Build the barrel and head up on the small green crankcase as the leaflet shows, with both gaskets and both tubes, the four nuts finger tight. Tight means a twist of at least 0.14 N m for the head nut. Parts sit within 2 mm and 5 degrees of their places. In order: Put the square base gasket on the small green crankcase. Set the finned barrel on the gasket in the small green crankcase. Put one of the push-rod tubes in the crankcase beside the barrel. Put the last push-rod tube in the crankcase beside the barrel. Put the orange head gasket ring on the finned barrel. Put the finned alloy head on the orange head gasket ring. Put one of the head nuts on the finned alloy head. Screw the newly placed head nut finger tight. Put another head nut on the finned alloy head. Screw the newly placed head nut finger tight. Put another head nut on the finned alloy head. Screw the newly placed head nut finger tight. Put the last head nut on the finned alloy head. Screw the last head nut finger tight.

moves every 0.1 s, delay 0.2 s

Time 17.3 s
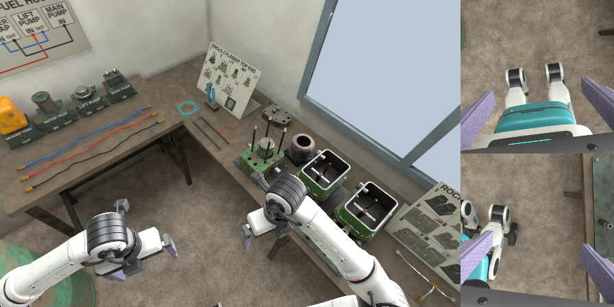C554 R531673303500600500592500539128e581641259 L451675284500600500592500539128e390642256

hold
R500498500 L500498500
R500494500e500494500 L500494500e500494500
R500488500e500487500 L500488500e499487500
R500482500e501482500 L500482500e499482500
R500478500e499479500 L500478500e501479500
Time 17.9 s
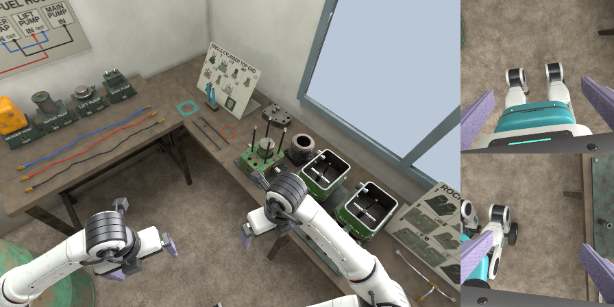C554 R531670303500600500592500539128e580638259 L451672284500600500592500539128e390639256

R500475500e498477500 L500475500e502478499
R500475500e498477500 L500475500e502478499
R500478500e499479500 L500478500e501479500
R500482500e501481500 L500482500e499480500
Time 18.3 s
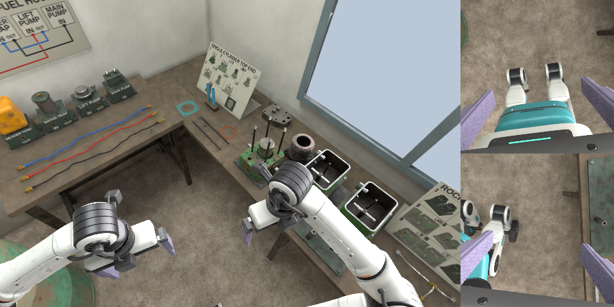C554 R531659303500600500592500539128e580628259 L451661284500600500592500539128e391629255

R500482500e501481500 L500482500e499480500
R500480500e500480500 L500480500e500480500
R500479500e499479500 L500479500e501480500
R500480500e500480500 L500481500e500481500
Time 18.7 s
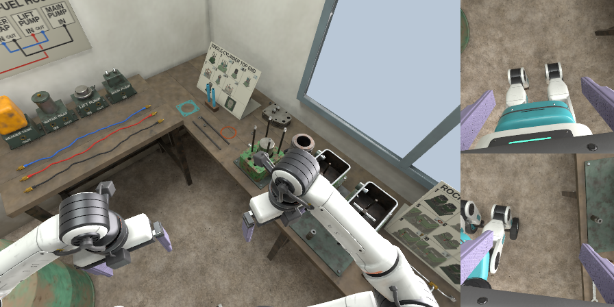C554 R531651303500600500592500539128e580620259 L451652284500600500592500539128e391620255

R500481500e500481500 L500481500e500481500
R500481500e500481500 L500481500e500481500
R500482500e501481500 L500481500e500481500
R500480500e500480500 L500480500e500480500
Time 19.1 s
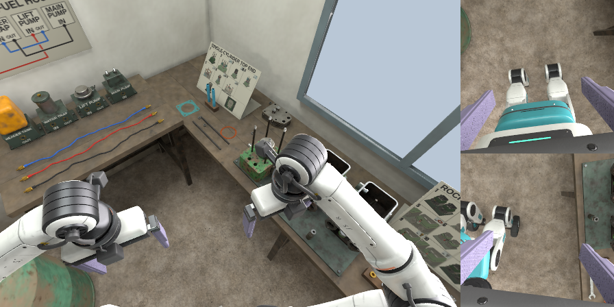C554 R531642303500600500592500539128e580611258 L451644284500600500592500539128e391612255

R500480500e500480500 L500480500e500480500
R500480500e500480500 L500481500e500480500
R500484500e502482501 L500484500e499482501
R500489500e503485501 L500489500e497485502
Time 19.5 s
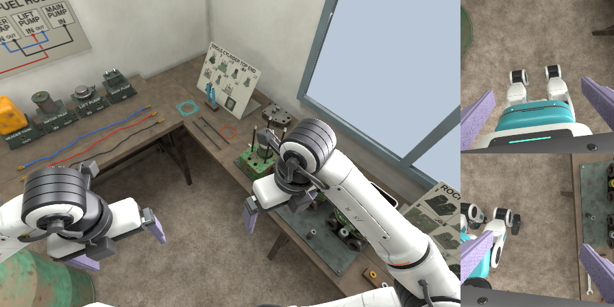C554 R531633303500600500592500539128e580602258 L451635284500600500592500539128e391603255

R500495500 L500494500e498492501
hold
hold
hold
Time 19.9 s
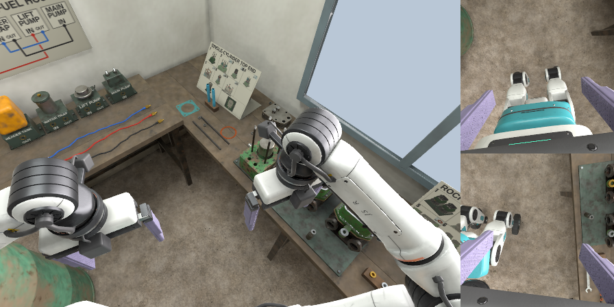C554 R531631303500600500592500539128e581599259 L451632284500600500592500539128e390599256

hold
L500500500
B503500498
B510500494
B518500490
B526500485
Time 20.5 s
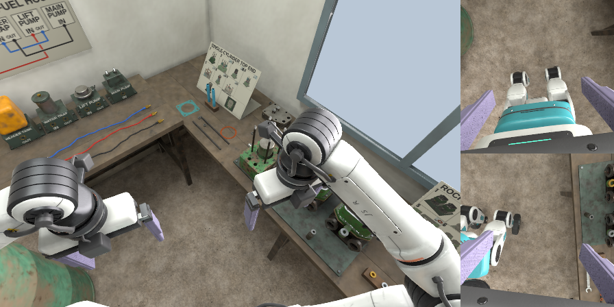C554 R531630303500600500592500539128e580599259 L451632284500600500592500539128e390599258

B534499480
L500500501 B541499476
B548499473
R500500501 B554499470
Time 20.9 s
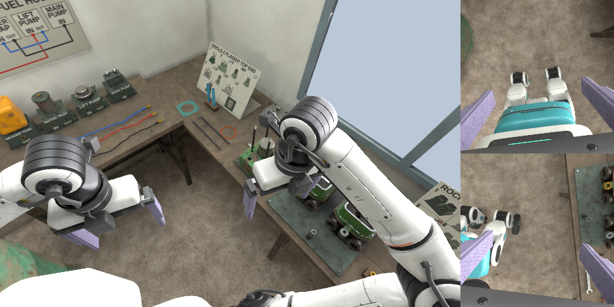C554 R531630313500600500594500533128e578599266 L450632300500600500594500533128e388599276

L500500501 B558498466
B562498464
B566497462
B568497460
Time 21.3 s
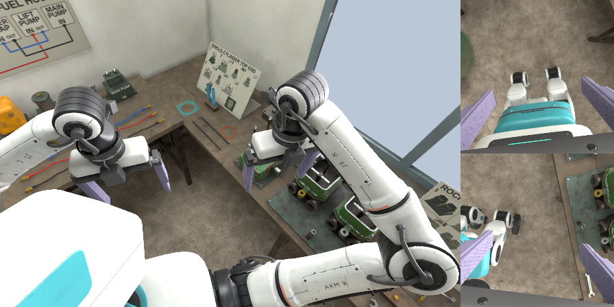C554 R532630328500600500597500525128e574599279 L450632322500600500597500525128e386599307

B569497459
B570498459
B570498460
B568498461
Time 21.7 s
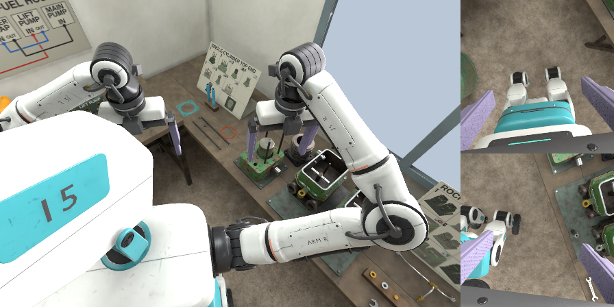C554 R536631348500600500599500513128e572599294 L454632352500600500599500513128e389599346

B566497462
B563497463
B558498466
B553499469
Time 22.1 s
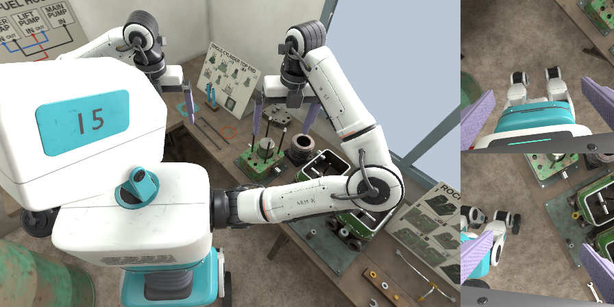C554 R543631370500600500600500499128e571599309 L462632384500600500600500499128e396599382

B547499472
B541499476
B534499481
B527500485
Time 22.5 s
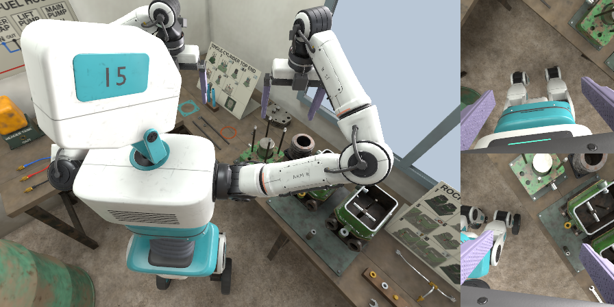C554 R549631383500600500600500491128e572599320 L470632404500600500600500491128e403599408

B519500489
B511500493
B504500496
R500500499 B502500493
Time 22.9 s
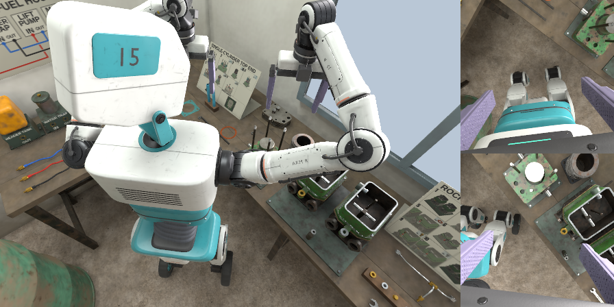C554 R552631388500600500599500487128e572599325 L473632413500600500599500487128e407599419

B504500484
L500500501 B507500472
B510500462
B513500454
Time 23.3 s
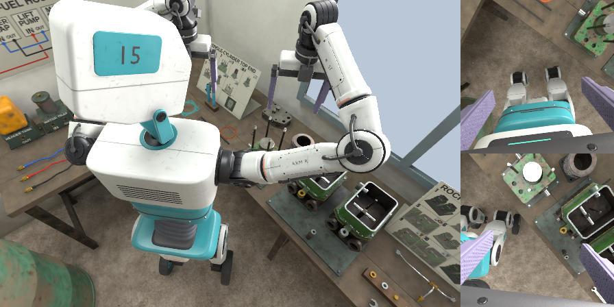C554 R554630386500600500599500484128e572599321 L476632413500600500599500484128e411599422

R500500499 B516499446
L501500500 B517499438
B518499432
R501500499 B520499428
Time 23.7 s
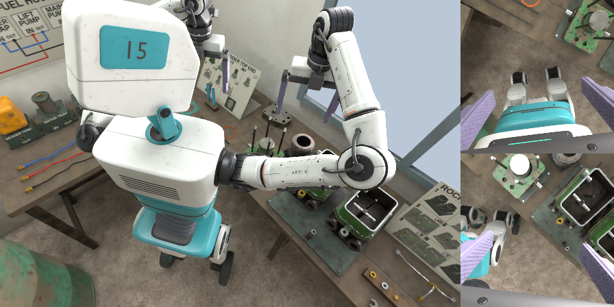C554 R561630376500600500595500469128e569599308 L488632415500600500595500469128e426599434

B521498424
B521498422
B521498421
B521499421
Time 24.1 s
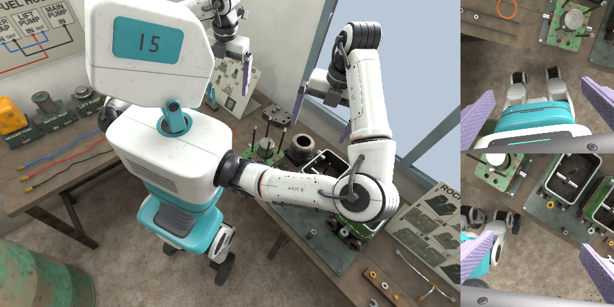C554 R569631360500600500586500449128e561599291 L506632413500600500586500449128e451599447

B521499422
B520499426
B519498430
B517499436
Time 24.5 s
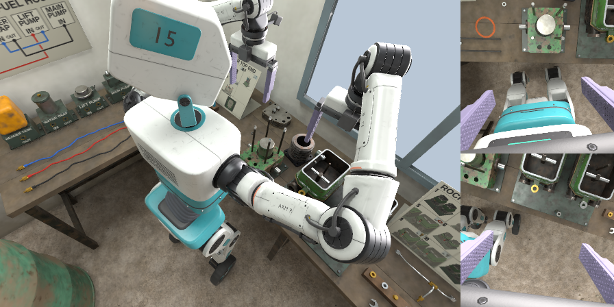C554 R572631341500600500571500430128e549599276 L525632408500600500571500430128e479599453

B515499442
B513499450
B512500458
R500500500 B509500468
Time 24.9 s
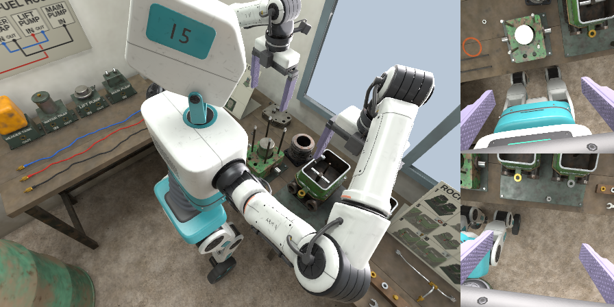C554 R572631324500600500555500417128e538599267 L539632399500600500555500417128e501599453

B506500478
L499500501 B503500488
R500500501
hold
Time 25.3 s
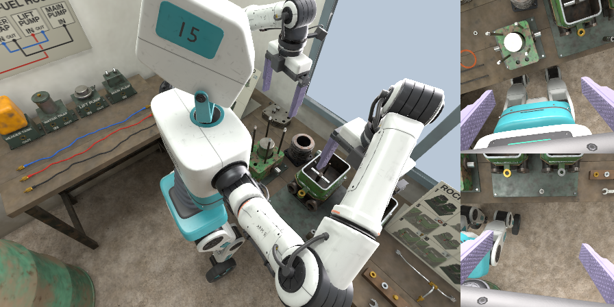C554 R571631318500600500549500413128e533599264 L544632396500600500549500413128e509599453

hold
hold
hold
L500504511500498500500e493498510
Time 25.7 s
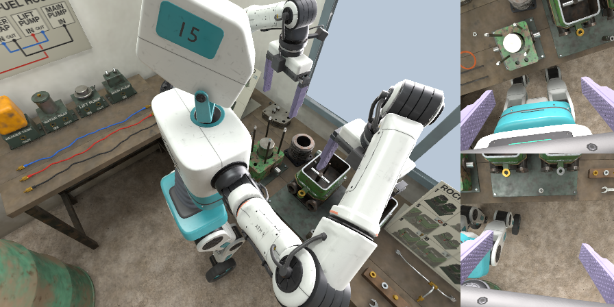C554 R571631318500600500549500413128e533599264 L544632396500600500549500413128e509599453

L501508524500495500500e485497521
L501512538500492500500e476495530
L501515547500491500500e468493533
L500517551500490500500e465494532
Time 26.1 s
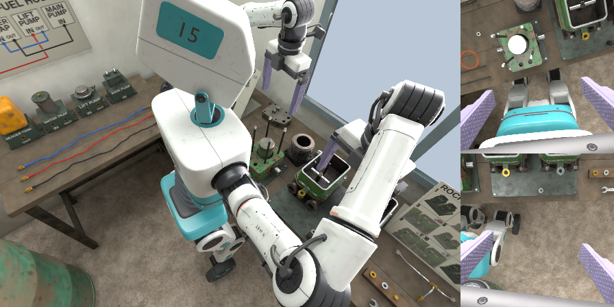C554 R571631318500600500549500413128e533599264 L544636408500600500556500417128e503598461

L500517551500489500500e471502531
L500517551500489500500e478510531
L499518552500490500500e480515530
L497519552500490500500e479517528
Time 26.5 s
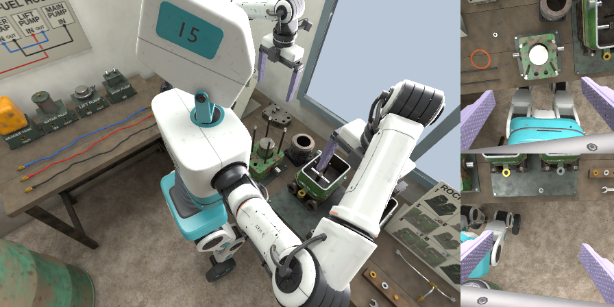C554 R571631318500600500549500413128e533598264 L544644430500600499569499428128e490599475

L495518551501489500500e479517525
L494518551501489500500e478517523
L493519550501489500500e477517521
L490520550501490501500e476518520
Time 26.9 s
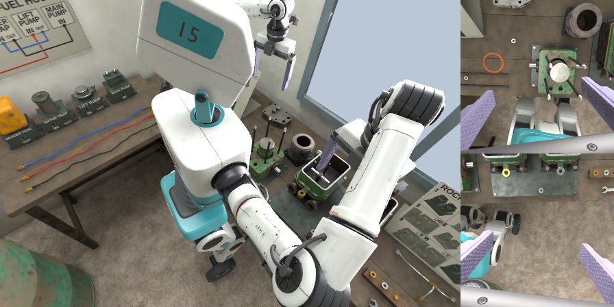C554 R571631318500600500549500413128e533599264 L543651450500600500579499438128e481607487

L487520549501490501500e475518518
L484520548500489500500e472517516
L482521546500489500500
L478521544501490500500
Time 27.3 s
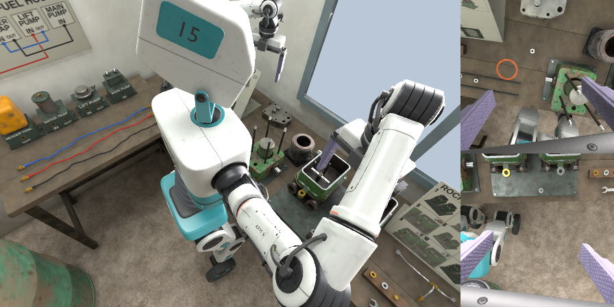C554 R571631318500600500549500413128e533599264 L537660472500600499588500452128e469615495

L475521543501489500500
L471521541501489500500
L468522538500490500500
L465522535500490501500
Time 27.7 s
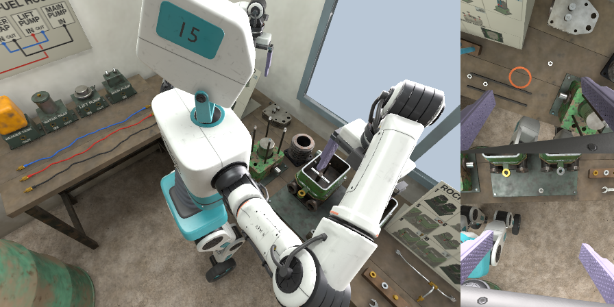C554 R571631318500600500549500413128e533599264 L526669491500600500594500466128e455624500

L463523532501489501500
L460523529501489501500
L458523526500489500500
L457523524500489500500
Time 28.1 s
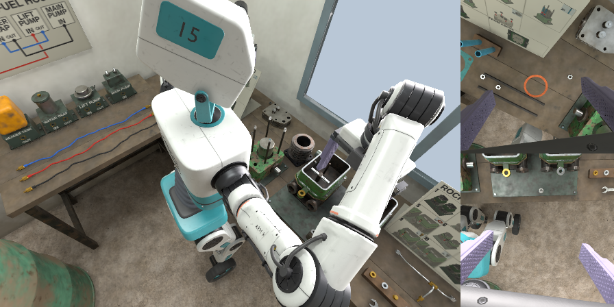C554 R571631318500600500549500413128e533599264 L510680505500600500598500482128e438635501

L456523522501490500500
L456524519501490501500
L455524517500489501500
L454525516500489501500
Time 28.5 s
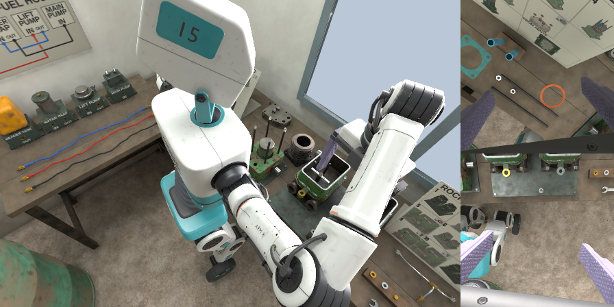C554 R571631318500600500549500413128e533599264 L491690515500600500600500498128e421646497

L454526515500490500500e469524479
L455527513500490500500
L456528511500489501500
L456529510501489501500e473506475
